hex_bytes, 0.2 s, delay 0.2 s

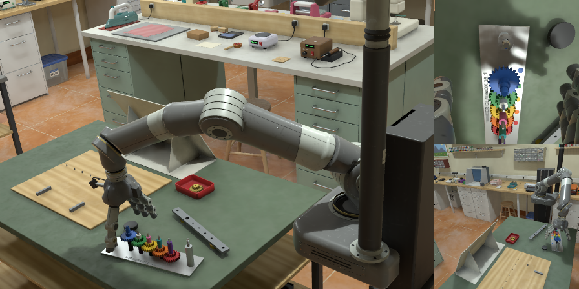R -343 951 1463, 2 100 4, 47 -5 88, 152, tips 0 -90 177, 30 90 178, 0 88 179, -30 91 178. Base. Camera 1042, -4 43 90, 100 8 0

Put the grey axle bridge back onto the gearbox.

7D184170A7FF7FD8392038008488008007A68048007A78098007B3804800800800
